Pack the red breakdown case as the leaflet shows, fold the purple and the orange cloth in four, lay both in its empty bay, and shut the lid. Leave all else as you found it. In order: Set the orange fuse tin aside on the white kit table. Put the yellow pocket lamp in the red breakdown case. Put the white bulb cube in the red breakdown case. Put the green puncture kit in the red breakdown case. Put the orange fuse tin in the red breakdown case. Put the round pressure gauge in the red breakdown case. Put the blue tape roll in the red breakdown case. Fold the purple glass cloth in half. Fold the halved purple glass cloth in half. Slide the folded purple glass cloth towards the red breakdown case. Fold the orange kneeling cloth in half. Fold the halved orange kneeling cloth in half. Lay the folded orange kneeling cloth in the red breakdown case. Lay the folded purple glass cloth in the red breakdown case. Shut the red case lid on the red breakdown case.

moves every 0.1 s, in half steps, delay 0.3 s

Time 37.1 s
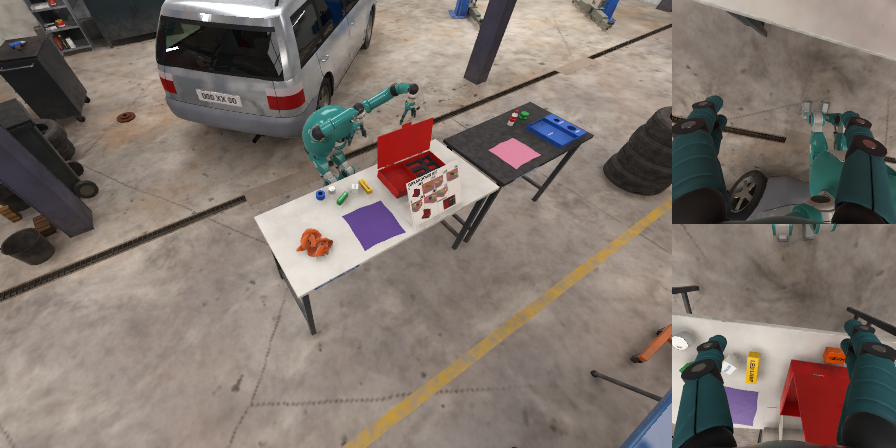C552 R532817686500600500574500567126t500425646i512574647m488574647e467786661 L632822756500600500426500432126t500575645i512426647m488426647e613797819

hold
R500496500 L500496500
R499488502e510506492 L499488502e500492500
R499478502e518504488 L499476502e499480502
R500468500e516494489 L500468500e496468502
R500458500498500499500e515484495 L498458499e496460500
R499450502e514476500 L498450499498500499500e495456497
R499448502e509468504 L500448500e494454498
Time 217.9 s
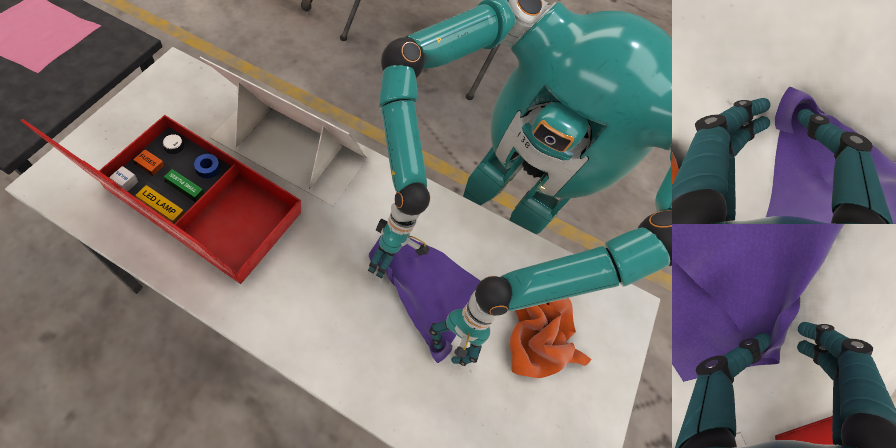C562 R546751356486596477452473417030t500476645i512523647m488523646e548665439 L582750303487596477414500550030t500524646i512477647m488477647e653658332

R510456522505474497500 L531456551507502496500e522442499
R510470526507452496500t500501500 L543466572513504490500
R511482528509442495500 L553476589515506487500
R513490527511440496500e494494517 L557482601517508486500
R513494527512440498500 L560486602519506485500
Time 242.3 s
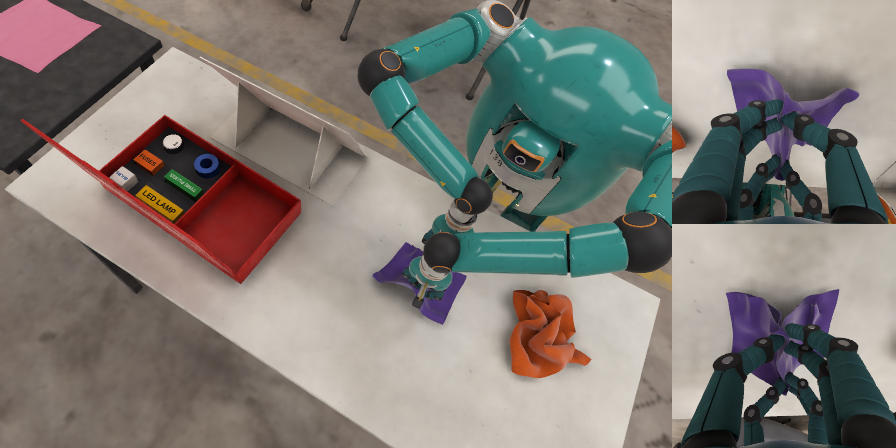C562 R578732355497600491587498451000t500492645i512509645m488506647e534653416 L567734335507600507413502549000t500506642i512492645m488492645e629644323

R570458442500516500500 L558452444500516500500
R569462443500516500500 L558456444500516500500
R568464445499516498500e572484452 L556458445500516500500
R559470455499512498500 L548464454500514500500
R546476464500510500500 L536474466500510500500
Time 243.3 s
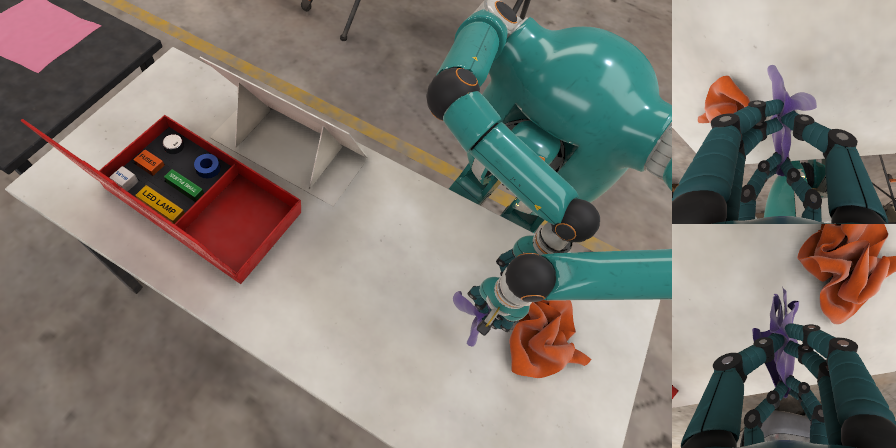C562 R607710331495600492574499432000t500492645i512509644m488506647e564644394 L592711314508599506427502568000t500506642i512492645m488492645e658631312

L498498497501500502500 B500499501
L496498498 B501496503
B503490507
B505484511
R499502503499500498500 L493498499 B507479515
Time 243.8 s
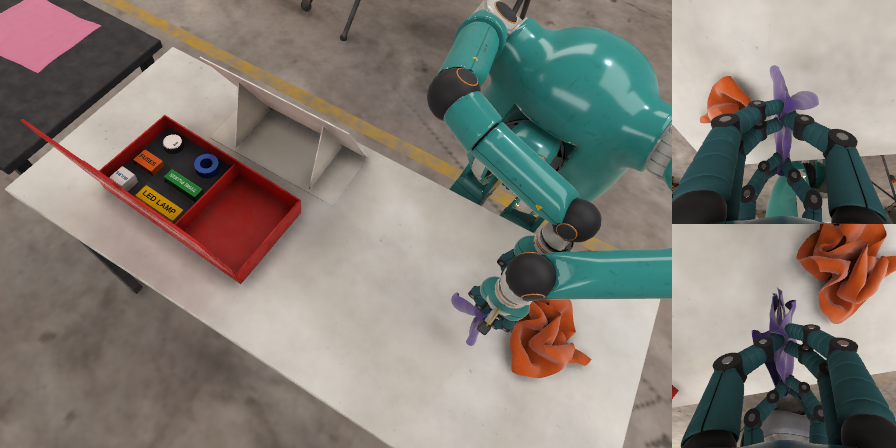C562 R608710331495600492574498433000t500492645i512509644m488506647e564644394 L592711314508599506427502568000t500506642i512492645m488492645e658631312

B508475518
R501502502 B509472521
B511469523
B512466525
B512464526
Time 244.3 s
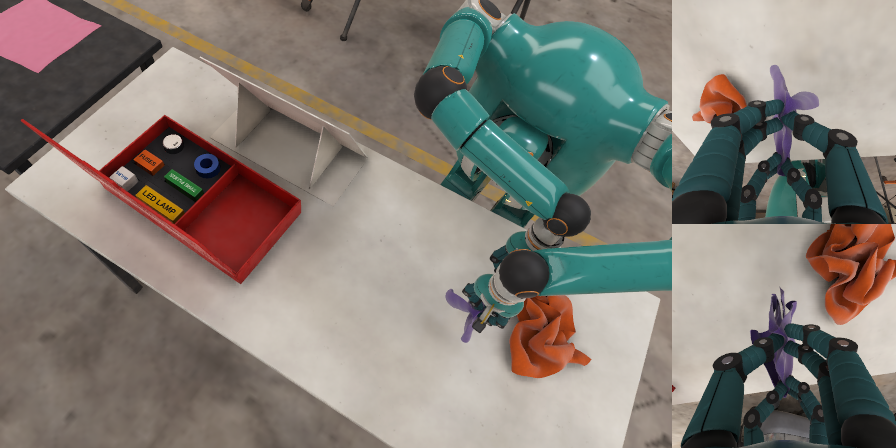C562 R604710334495599491577498436000t500492645i512509644m488506647e557644395 L589711316508599506424502565000t500506642i512492645m488492645e655631316

B512464527
B512465526
B512466526
B511467524
B510470522
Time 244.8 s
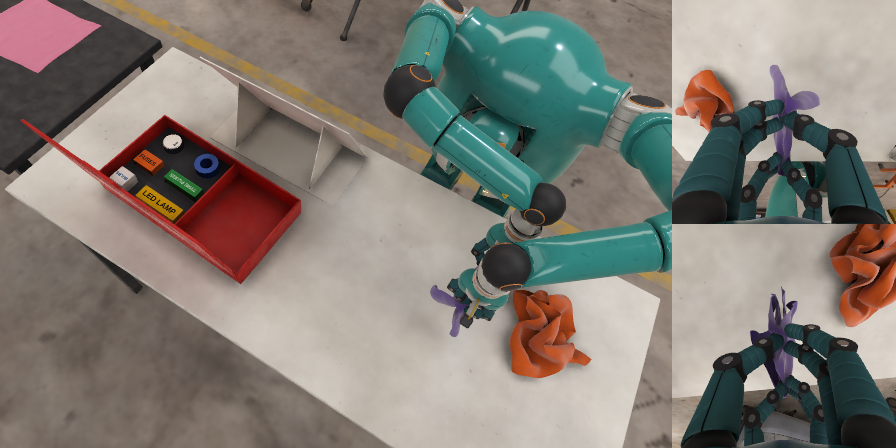C562 R595710338496599491583498444000t500492645i512509644m488506647e543644394 L582711319507599507418502557000t500506642i512492645m488492645e648631326

B508474519
B507478516
B506483513
B504488509
B502493505
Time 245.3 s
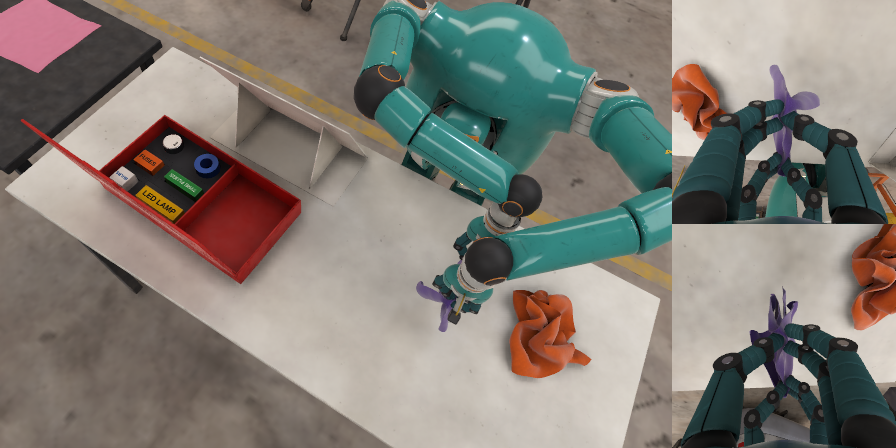C562 R587710342497599490587498451000t500492645i512509644m488506647e530644393 L575711321507599508413502550000t500506642i512492644m488492645e640631334

hold
hold
hold
hold
hold
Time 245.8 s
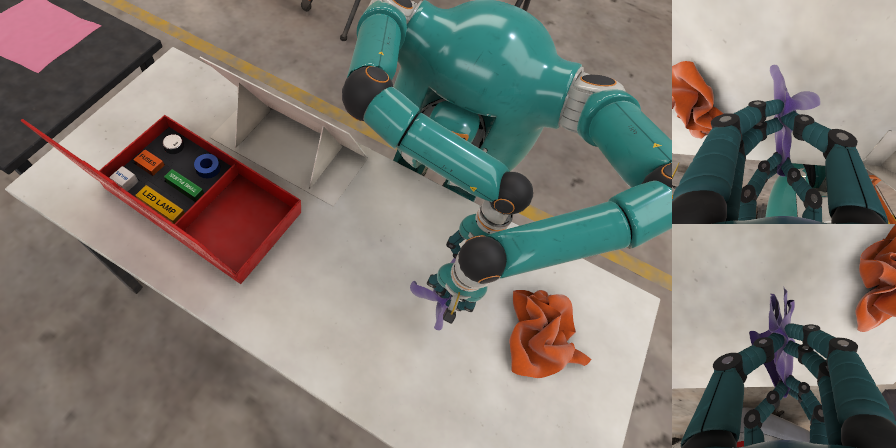C562 R584710343498599490589498454000t500492645i512509644m488506647e525644392 L573711322507599508412502547000t500506642i512492644m488492645e638631337

hold
hold
R500500500 L500500500500500500500
hold
hold
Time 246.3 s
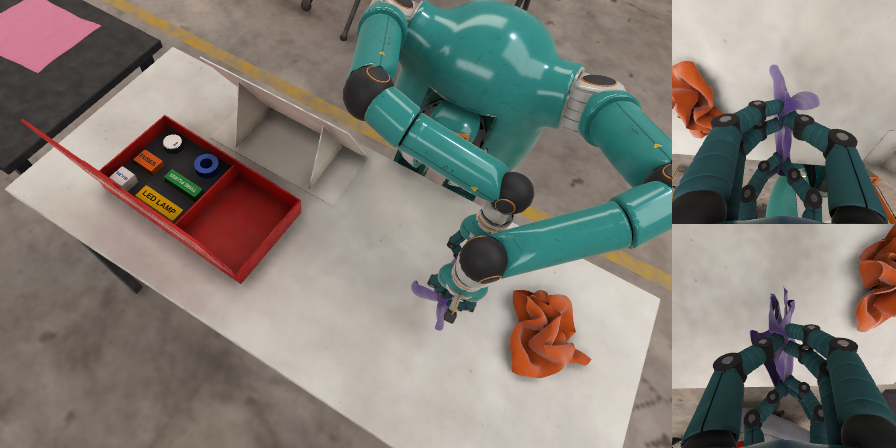C562 R584710343498599490589498454000t500492645i512509644m488506647e526644392 L573711322507599508412502547000t500506642i512492644m488492645e638631336

hold
hold
hold
hold
R498504501 L496502500
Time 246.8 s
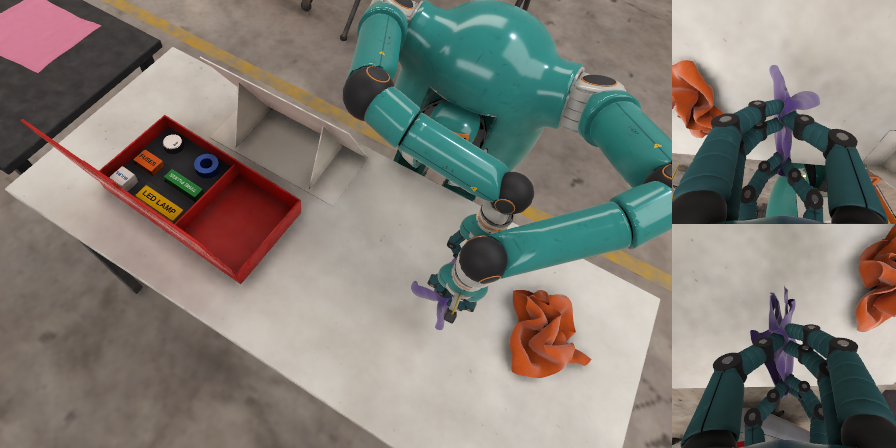C562 R584710343498600490589498454000t500492645i512509644m488506647e525644392 L574711322507599508412502547000t500506642i512492644m488493645e638631336

R489522509501500502500 L485518506500500504500
R475542517503500505500 L468538513501500506500
R459556526505500509500 L455550521504498507500
R449558531505500509500 L444554527503498510500
R444556534505500509500 L439554530504500511500
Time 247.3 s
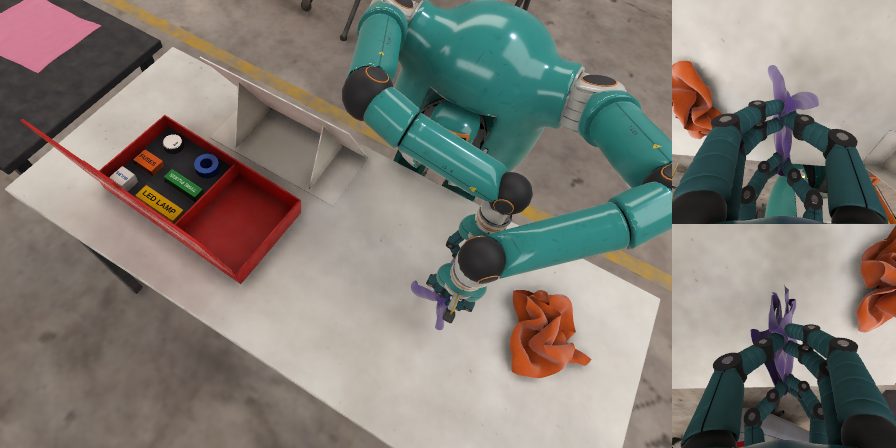C562 R583712343497600491589498454000t500492645i512509644m488506647e524644392 L572713323506599508412501547000t500506642i512492644m488493645e637632336

R442554535506500510500e464512509 L437550531504500511500
R440554536508500509500e467512510 L437550531504500511500
R440552536506500510500 L437550531504500511500
R437552536506500510500 L434548530505498513500
R438554537506500510500 L435550532506498510500
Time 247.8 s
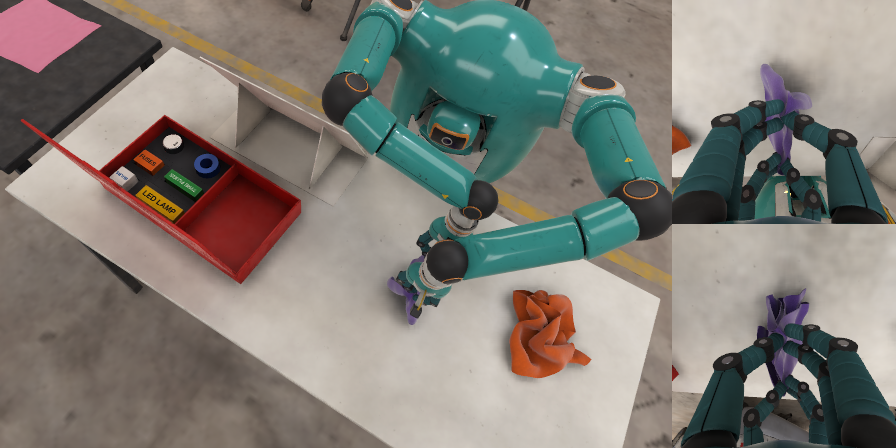C562 R569726351489599495588508454000t500492645i512509644m488506647e515649394 L558727330498599512412493547000t500506642i512492644m488493645e627641334

R440552536504500507500 L435546532502500508500e445536513
R438550537 L434546533501500506500e440534520
R437548538503500501500 L434544533
R438544537 L436542534
R449538531501500502500 L447534528499500503500
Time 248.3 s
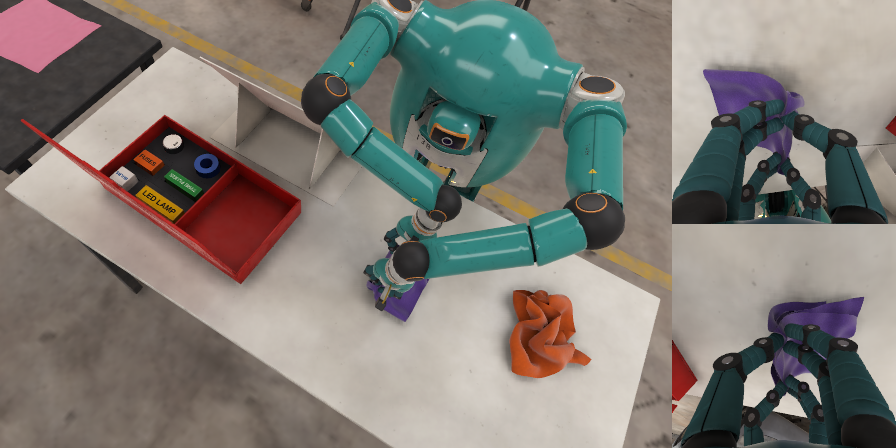C562 R553739359480598499587517454000t500492645i512508644m488506647e505654397 L542740339490598517413484546000t500506642i512492644m488493645e614651336

R459528526501500502500e473504518 L458524519
R468522521 L465518515
R471520519 L469516515
R482514513 L480510509
hold
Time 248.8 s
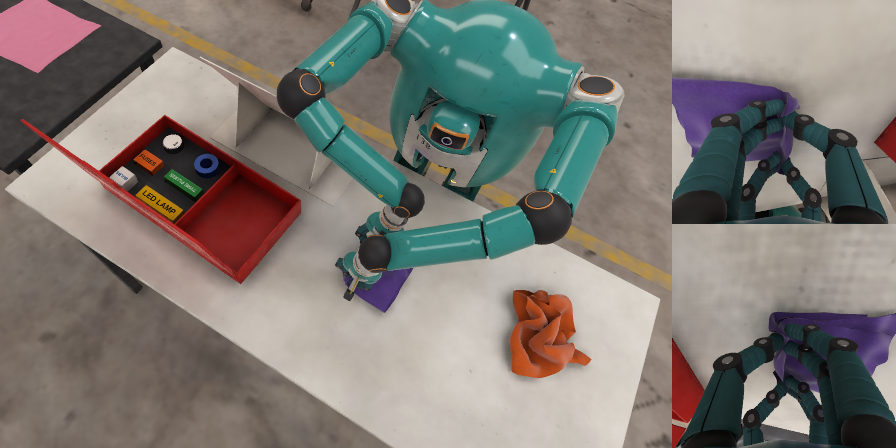C562 R538749367479598500587518455000t500492645i512508644m488506647e494657404 L527750347489598517413482547000t500506642i512492644m488493645e600661342

hold
hold
hold
Li500517492
Rt500522487i500487494m500482490 Lt500487493i500510495m500510495
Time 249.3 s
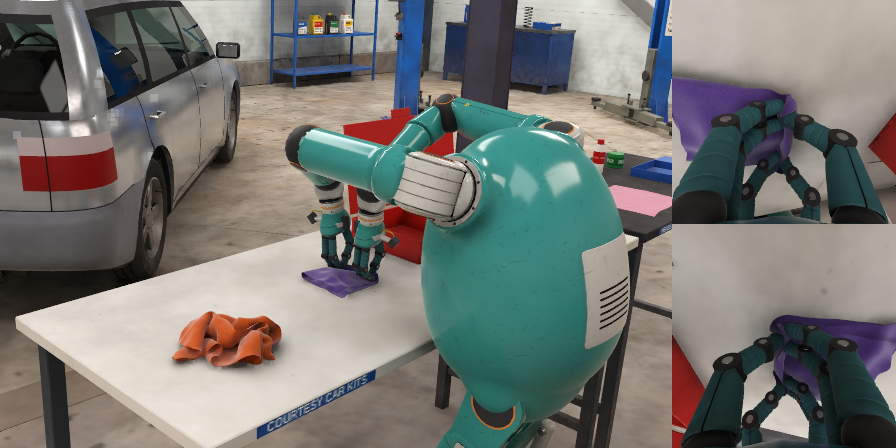C518 R526673696504598520437518424000t500492645i512508644m488505647e571579730 L508674711519598508564482575000t500506642i512492644m488493645e488585640

Rt500505496i500499499m500498496 Lt500507501i500493500m500493500
Rt500490500i500509502m500512499 Lt500524504i500478502m500477502
Rt500487501i500512502m500515500 Lt500529504i500474502m500474502
Rt500486501i500513502m500516501 Lt500529503i500476502m500474502
Rt500492501i500512502m500512501 Lt500512500i500482501m500478501
Rt500498500i500510502m500508500 L499506499t500503500i500486501m500482501
Ri500509502 Lt500498500i500489501m500485501
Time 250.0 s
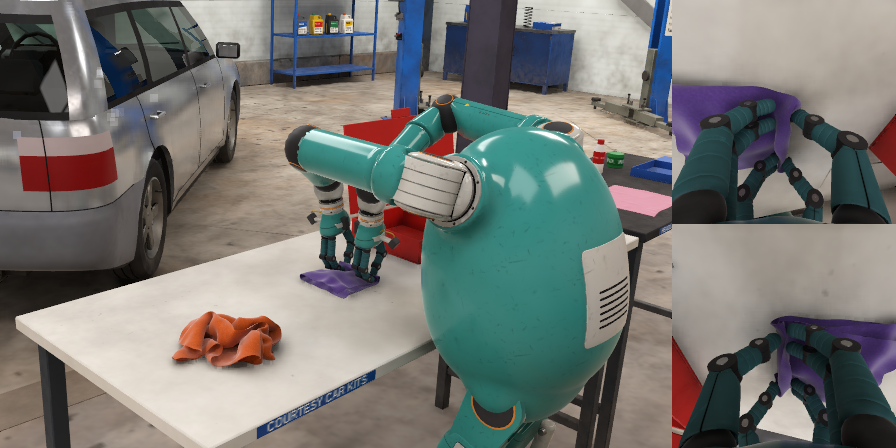C518 R526674696505598520437519424010t500485645i512512645m488512646e571580730 L508674712519598508564482575027t500524645i512479645m488480645e488585640

Ri500508503 Lt500498500
Ri500508503m500501501
Rm500500501 Li500495501m500492501
Rm500499501 Li500496501m500494502
Ri500508503m500498501 Li500497501
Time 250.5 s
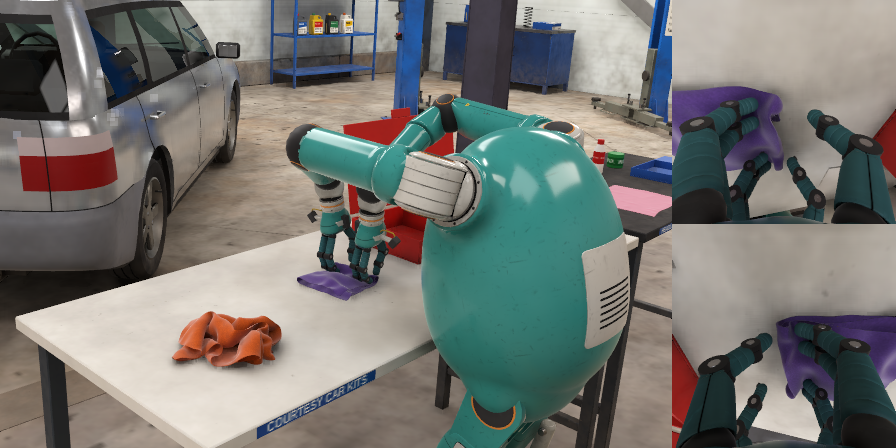C518 R526673696505598520437519425026t500478645i512519645m488524646e571579730 L508673712518598508564482575054t500535646i512463646m488463645e488585641

R499504501 Li500498501m500495502
R497488497m500498500 L493492495m500495502
R497468494i500508503m500498500 L489468494i500499502m500496502
R495450494 L485446492i500501501m500498501
R497442497i500496499 L484438488501498499500i500504500m500504500
R502446520497500500500i500494498 L470444473500482500500i500505499m500507499
R502452550493500501500i500493498 L454454458496462504500
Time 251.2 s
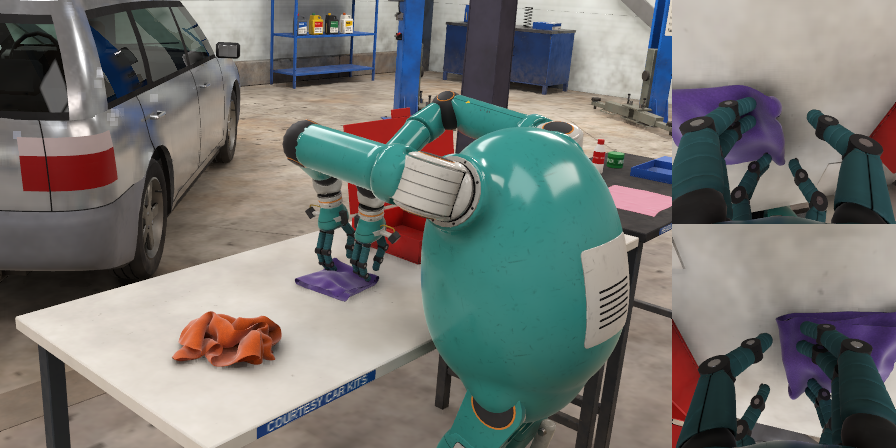C518 R526669695505598520437519424028t500478645i512527649m488521647e571578730 L506669711518598508564482575057t500535645i512462647m488460648e487583639

R503462578491500502500e562476533 L441464443495446507500e470434446
R506472597491500502500 L437470436495440507500e475434442
R507474607490500501500 L430470431494438505500e476440441
R508476608489500502500 L430474431491438505500
R508476608489500502500 L430474431490438504500
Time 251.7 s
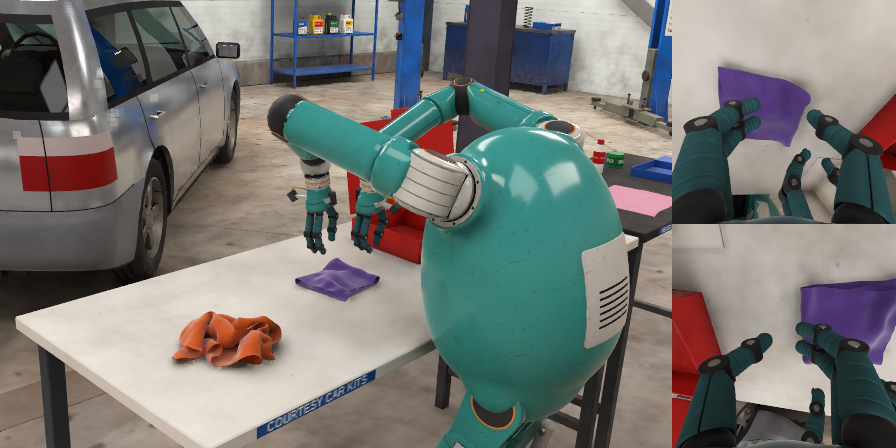C518 R526656707503599516437514424025t500478645i512521647m488520647e580569735 L495655700512599511538485591051t500535645i512467647m488466647e480568629

R506474608489500502500 L431470433490438504500
R506476605491500502500 L430472431490438504500
R507478601491500502500 L430472431490438501500
R507480583493500501500e514502504 L430472431490438501500
R504486561496500501500e506500500 L431474433490440501500
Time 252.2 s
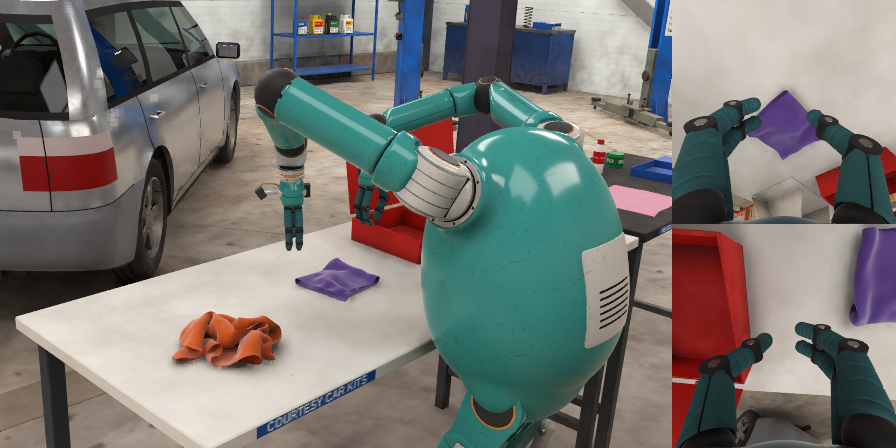C518 R527648736501600505437505423025t500478645i512520647m488520647e597569743 L477648681502600509482492598051t500535645i512467647m488466647e475554613

R500494533499500501500 L441476443492450500500
R501500510 L456484457493462498500
L474490477494478500500
L490496492497490500500
hold
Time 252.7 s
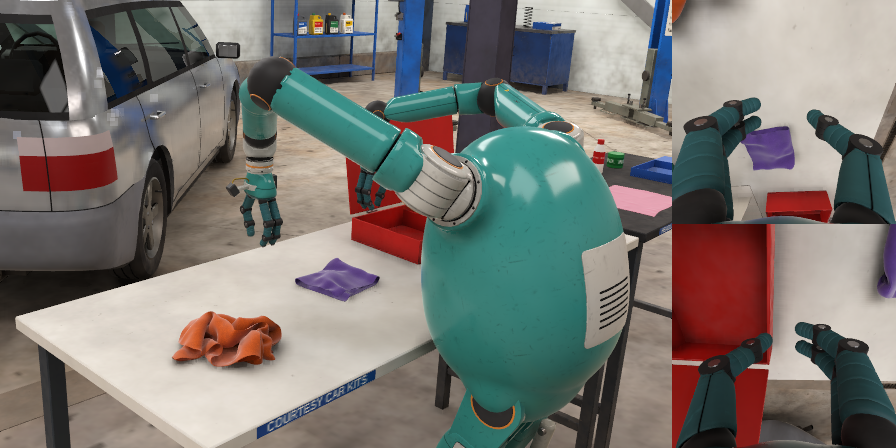C518 R528645752500600500437500423025t500478645i512520647m488520647e601571744 L460640663500600502435499576051t500535645i512467647m488466647e473548599

L500502500
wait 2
B500501501
B498505504
B496511510
B493517516
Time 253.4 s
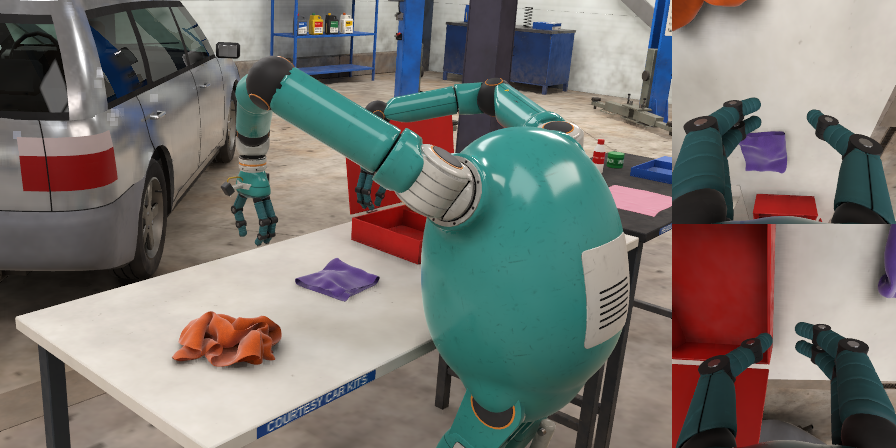C518 R528644752500600500437500423025t500478645i512520647m488520647e601571744 L457640661500600500429500571051t500535645i512467647m488466647e473547597

B491523522
B489528526
B488531529
B486533532
B486535533
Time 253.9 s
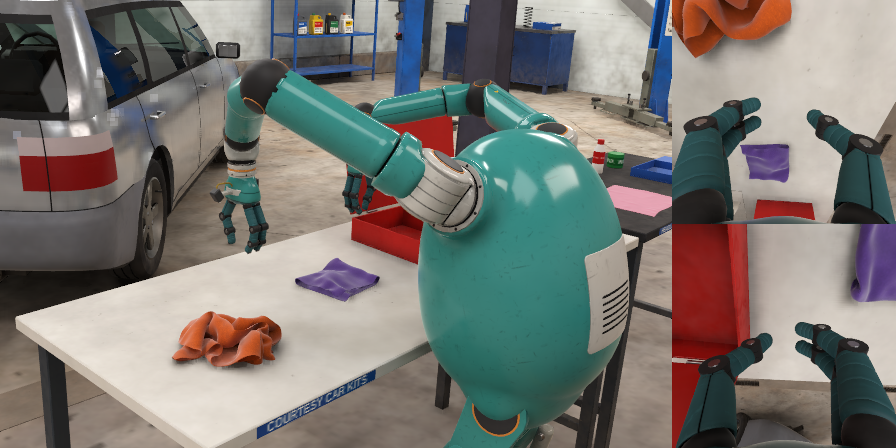C518 R518645741500600500441500419025t500478645i512520647m488520647e593571737 L452640646500600500425500567051t500535645i512467647m488466647e472547585

B486534532
B487532531
B488530529
B490526525
B492521520
